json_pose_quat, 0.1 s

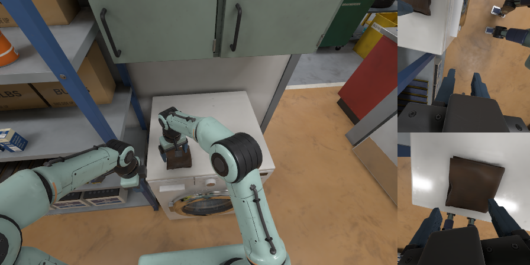R 441 59 83, -2 4 -100, 42 -91 -5, 88. L 303 188 117, 0 1 -100, -100 -4 0, 32. Camera 29 -7 767, 60 -6 -80, -10 -100 0
{"right": {"position": [0.441, 0.059, 0.083], "rotation": [0.023, -0.976, -0.215, 0.006], "gripper": 0.088}, "left": {"position": [0.303, 0.188, 0.117], "rotation": [0.002, -0.721, 0.693, 0.001], "gripper": 0.032}}

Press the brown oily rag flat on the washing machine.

{"right": {"position": [0.443, 0.052, 0.133], "rotation": [0.023, -0.976, -0.215, 0.007]}}
